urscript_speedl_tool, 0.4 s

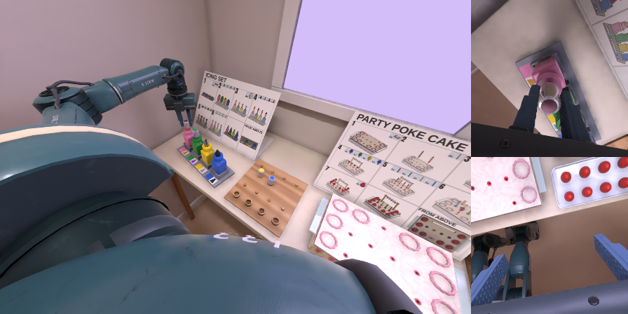R 451 240 -89, 0 100 0, 79 0 -62, 110. L -211 384 574, 0 100 0, 100 0 7, 25. Base. Head 38 46. Camera 533, 0 72 69, 100 0 0

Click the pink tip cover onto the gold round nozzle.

speedl(in_tool([0.000, 0.000, 0.000, 0.00, 0.00, 0.00]), a=5) # right
rq_move(0) # right
speedl(in_tool([-0.001, -0.001, 0.018, 0.00, 0.00, -0.31]), a=5) # left
rq_move(216) # left
set_base([0.000, 0.000, 0.000])
set_head([0.00, 0.00])
